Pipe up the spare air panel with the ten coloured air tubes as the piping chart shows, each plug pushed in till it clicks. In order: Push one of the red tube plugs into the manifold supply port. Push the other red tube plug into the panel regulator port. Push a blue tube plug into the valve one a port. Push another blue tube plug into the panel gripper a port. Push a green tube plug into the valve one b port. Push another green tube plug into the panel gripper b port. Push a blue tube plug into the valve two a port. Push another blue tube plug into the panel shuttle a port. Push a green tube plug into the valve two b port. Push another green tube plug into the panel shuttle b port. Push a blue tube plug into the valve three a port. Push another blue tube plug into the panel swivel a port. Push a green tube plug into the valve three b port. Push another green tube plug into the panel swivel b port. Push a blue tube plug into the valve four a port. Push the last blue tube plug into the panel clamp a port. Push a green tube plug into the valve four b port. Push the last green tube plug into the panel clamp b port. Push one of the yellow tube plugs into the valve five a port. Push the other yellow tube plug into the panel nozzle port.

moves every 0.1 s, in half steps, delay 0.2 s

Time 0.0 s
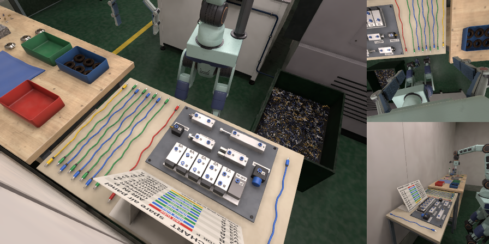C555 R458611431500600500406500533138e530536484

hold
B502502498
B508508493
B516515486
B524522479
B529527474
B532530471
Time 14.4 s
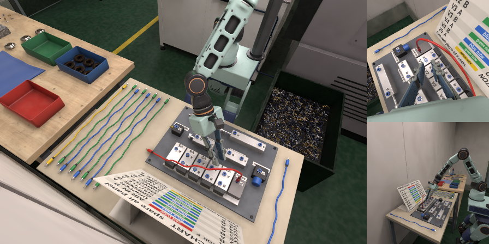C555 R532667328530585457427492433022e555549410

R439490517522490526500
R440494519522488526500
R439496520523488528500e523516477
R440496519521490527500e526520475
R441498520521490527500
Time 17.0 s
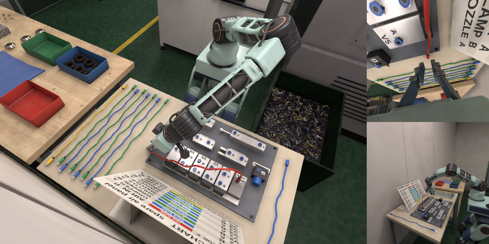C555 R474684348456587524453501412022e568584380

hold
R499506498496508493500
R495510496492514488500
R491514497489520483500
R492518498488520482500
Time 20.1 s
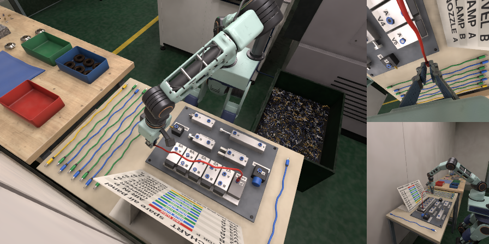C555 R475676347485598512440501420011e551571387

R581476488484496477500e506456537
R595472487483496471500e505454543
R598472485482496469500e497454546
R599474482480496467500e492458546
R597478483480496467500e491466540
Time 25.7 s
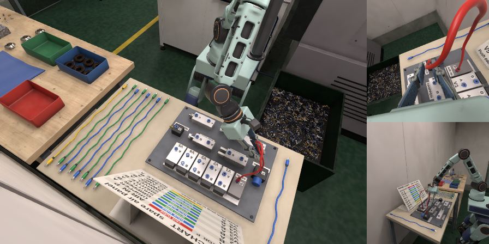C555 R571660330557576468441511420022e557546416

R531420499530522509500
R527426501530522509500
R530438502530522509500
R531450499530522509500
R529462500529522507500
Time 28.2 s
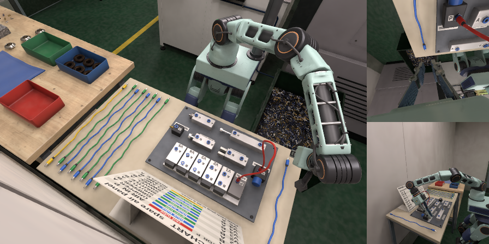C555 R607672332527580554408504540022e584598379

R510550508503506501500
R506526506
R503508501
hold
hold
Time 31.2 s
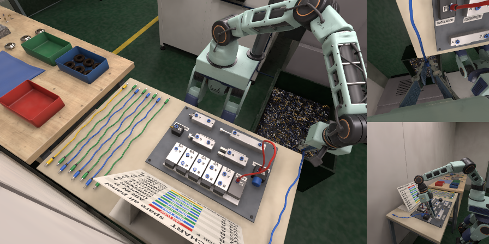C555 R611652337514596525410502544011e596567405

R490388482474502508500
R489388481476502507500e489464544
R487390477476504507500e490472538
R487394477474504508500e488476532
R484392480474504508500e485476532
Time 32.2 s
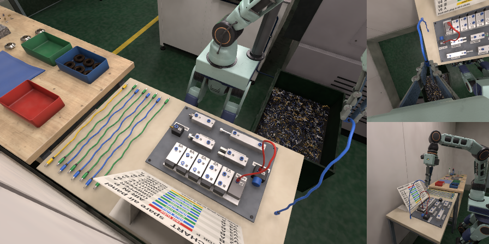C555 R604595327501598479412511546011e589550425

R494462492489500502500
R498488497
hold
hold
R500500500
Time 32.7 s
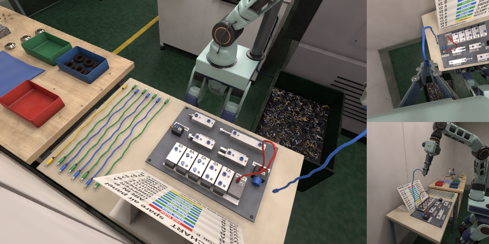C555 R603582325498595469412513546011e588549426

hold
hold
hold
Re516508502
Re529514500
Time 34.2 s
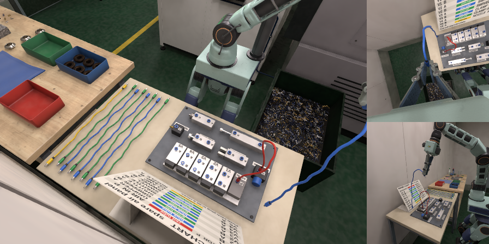C555 R599582326497596471412511546011e599557424

R399502544516502506500e478484510
R397502548513502505500e480480516
R398500549509502506500e481478525
R399500551506502506500e480476531
R400500553e476476533
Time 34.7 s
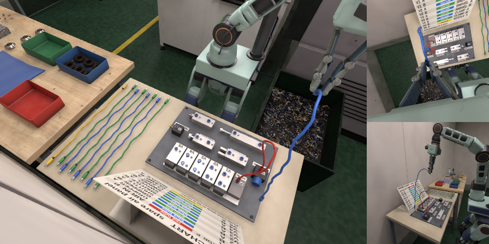C555 R573583337493598483413502549011e593551428

R404498550503500501500e478478532
R402500554e492490517
R402500554e508504502
R404500550e506506491
R400500553e497502488
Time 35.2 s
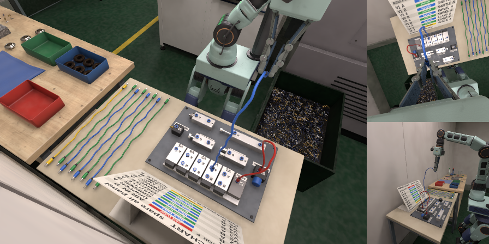C555 R543583353493599485413501549011e590547435

R402500554e485494496
R407498555e479492497
R405498557e473488499
R405500556
R405506556
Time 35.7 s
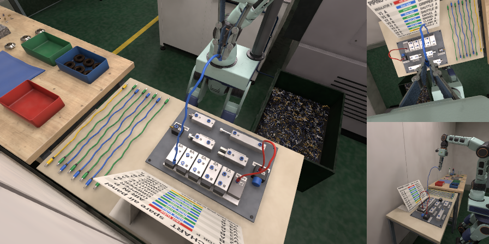C555 R520583367492599485413501549011e585545434

R407514558503500501500
R412522555
R414530555503500501500
R418540558504502499500
R423548557506502498500
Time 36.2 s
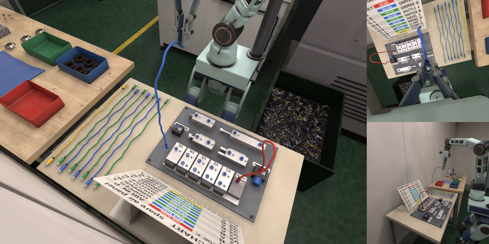C555 R495586382493599486413500549011e572540437

R429556555504498499500
R438562559502496499500
R479570555494488499500
R523572545488478501500e555514478
R568564526484474501500e590528458
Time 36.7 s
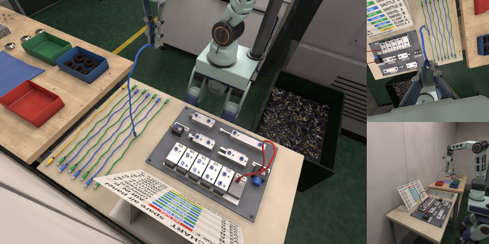C555 R476601398496599489412502547011e562537441

R590550509483474500500e597534461
R599546496480472499500e590536468
R596548486479470497500e576534480
R592552465478470496500e558526500
R582552447481470496500e539516512
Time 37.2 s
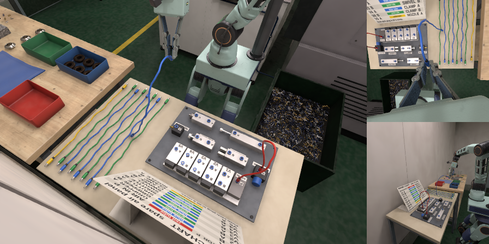C555 R496617402500596471403507523011e587546432

R570552436481472496500e528516498
R558550425482476498500e511508495
R545550417482478498500e490492507
R537550412482478498500e475486502
R533548406482478498500e460482498
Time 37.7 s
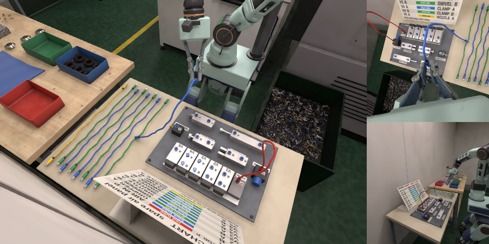C555 R516631385511589456401511496011e592549433

R532548401483478500500
R532550404480478499500
R530552412478478500500e417476484
R527548419478476500500e434496453
R525548423478476500500e457518423
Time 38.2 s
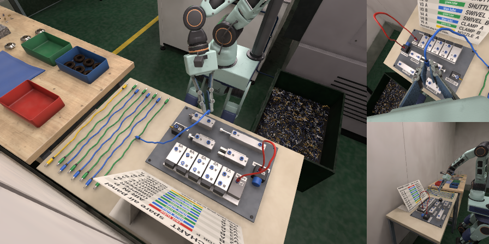C555 R526646358525580445405510471011e575542432

R523548424478476500500e471538404
R521552421477472498500e476556389
R523554419477472498500e479564394
R528552423480478499500e485564409
R533548432487486499500e497556432
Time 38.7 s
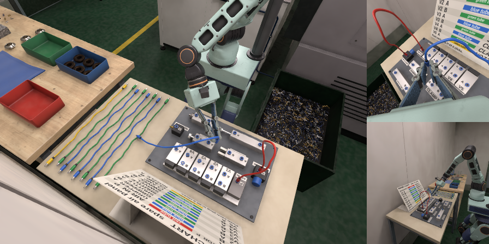C555 R532659339538570439413504450011e567554406

R536544442493492500500
R530538455
R515532476
R504520492
R501508497
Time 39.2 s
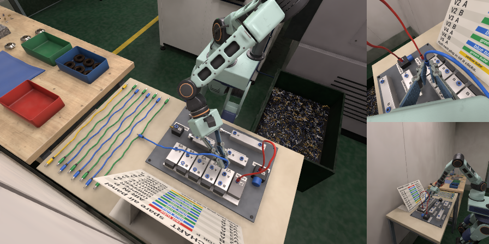C555 R540671324544565438419499442011e567565393

hold
hold
R502500499
hold
hold
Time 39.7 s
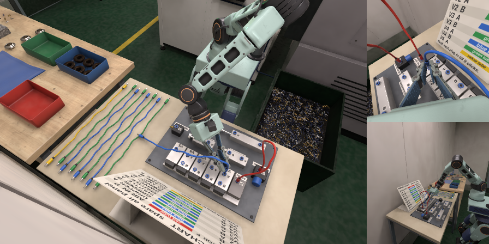C555 R540673323544565438419499442011e567566392

hold
hold
R501508502496500498500
R501516502492500496500
R500520500
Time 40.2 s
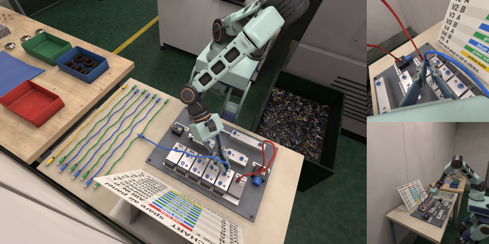C555 R540673323544564437419499442011e567567392

R502520499
R503524501
R502524499
R502528499
R500530500
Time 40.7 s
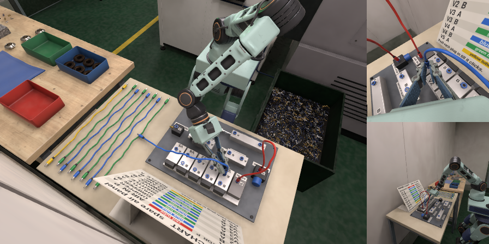C555 R540678324545561435419499442011e565571388

R500528500
R500520500
R502510499e514502503
R502498499
R502496499
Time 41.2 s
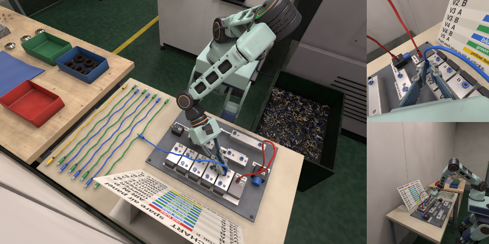C555 R540680323546560434419499442011e564573386

hold
hold
R500498500499500498514
R500498500499500498511
hold
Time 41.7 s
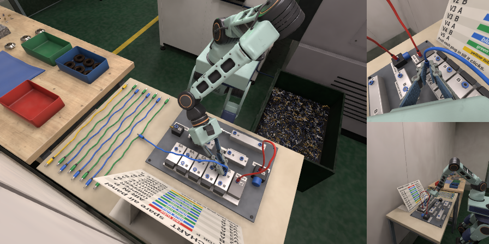C555 R540680323545562436419499442012e565572387

R500500500
hold
hold
R490482517
R475464534501500502500
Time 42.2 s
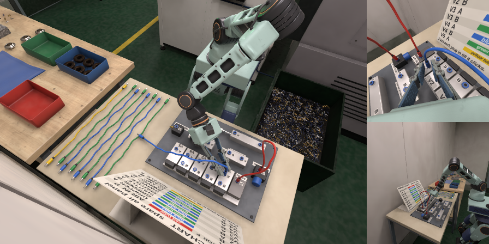C555 R540679324546561436419499442022e565572387

R457458543508498509500
R446462541517496515500e505464533
R445470532523496520500e515474526
R445478525526494524500e519482521
R442482522527494525500e519492514
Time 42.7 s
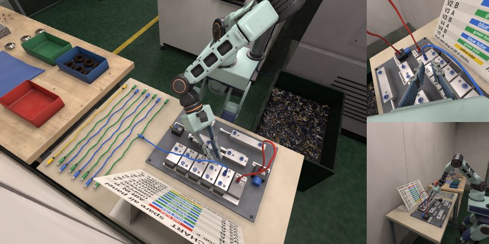C555 R529670333540572443420497440022e565563395

R441482520527494525500e522500507
R442484522527494525500e521508498
R439490524528496524500e519516489
R439496524527496525500e517522482
R439500524527494525500e514528478
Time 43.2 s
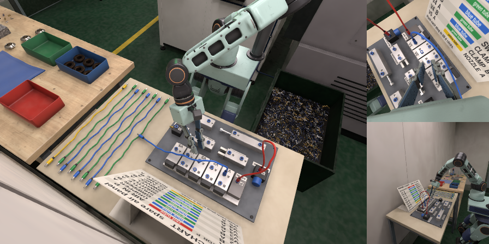C555 R513666340524591466424495435022e570563396

R440504526527494525500e512532475
R439504527527496525500e511536473
R439506527527496525500e510540472
R438510530527496525500e509544470
R438512530527494525500e508548468
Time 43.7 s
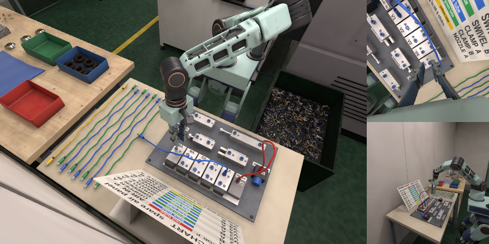C555 R497667347502599490428495430022e573572389

R439514527527494525500e505550468
R437520525527494525500e502556467
R436522524526496524500e500560468
R434526528525496526500e499566467
R432532529524494525500e499568469
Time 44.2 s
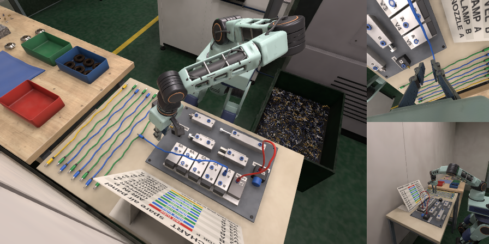C555 R479672355480597515433498426022e573586380

R439538527523494523500
R442542525521496520500
R459542518513498513500
R476540514507498507500
R490524507
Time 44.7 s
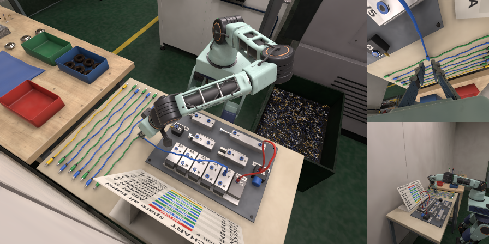C555 R463682362462587532436501423022e570603373

hold
hold
hold
R498516504e501514497
R495532511501502502500
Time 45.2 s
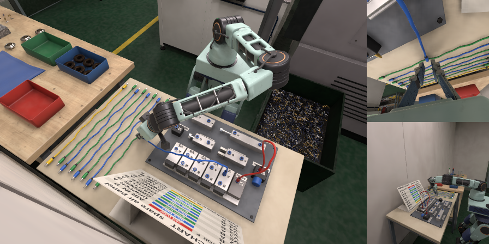C555 R462685363461586532437500423022e570605373

R493536512
R496528508
R498516504
hold
hold
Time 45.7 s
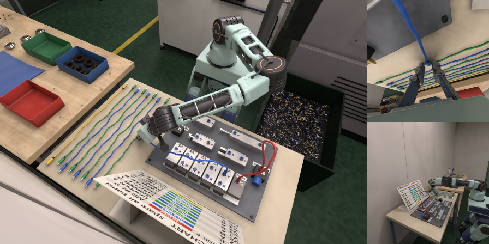C555 R461692365460585533436500423022e569609372

R500500500500500500478
hold
hold
hold
hold
hold
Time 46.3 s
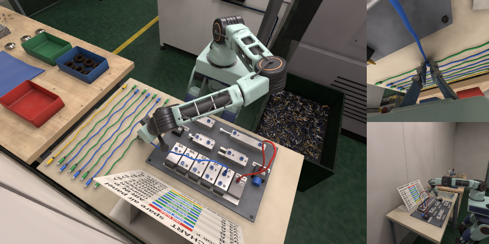C555 R461692365460585533436500423011e569609372

hold
hold
R500480500499498498500
R500460500498498497500e499472506
R506444501493498490500e492450510
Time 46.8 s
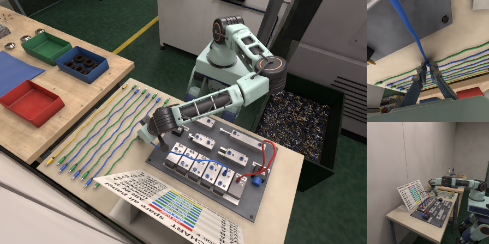C555 R461690365461586533437500423011e569608372

R510440501490498485500e486436514
R509446499489498483500e481438515
R506460501491500487500
R503480501496500493500
hold
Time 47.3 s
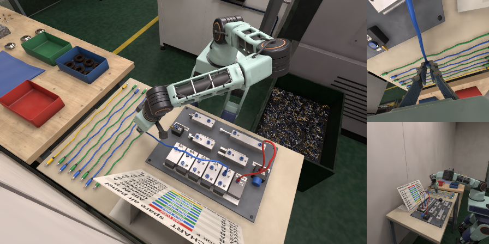C555 R463677365470592525438501422011e566594375

hold
hold
R522494493494500492500
R546486486489498483500
R564480484484496477500e506446527
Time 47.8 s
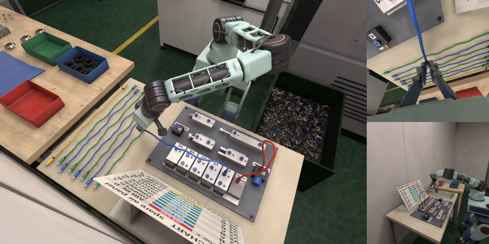C555 R465676364473593523438501422011e566591376

R575476483481496472500e502440532
R580476482482496469500e499438534
R581476481480496467500e496438537
R579480481479496468500e493446536
R577482482480496470500e492452534
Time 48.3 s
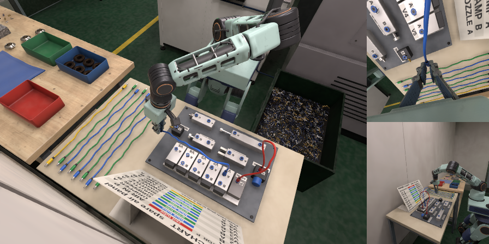C555 R485670359496600506441503419011e567575385

R578484484480496470500e489454534
R578486484479496468500e486458533
R576488485480496470500e484464530
R580490482482496469500e485468527
R586492481482496469500e487474523
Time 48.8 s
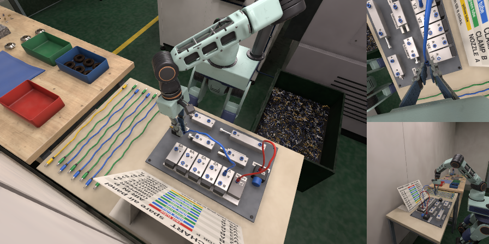C555 R509665353526595485445502416011e565563394

R593496476479496468500e490478521
R597498476480496470500e498482518
R603500477481496472500e501486516
R604504476483496475500e508492512
R599508475484496477500e508498504
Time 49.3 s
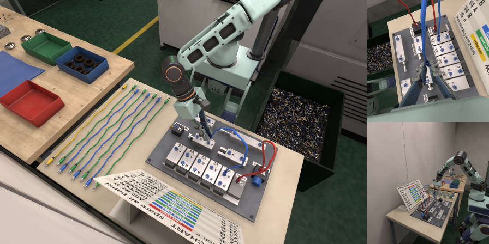C555 R532664348549582472449501414011e564558400

R589512471488496482500e511504498
R578516469491498487500e517510493
R566528472e521516488
R552536477498500497500e520520484
R529534485
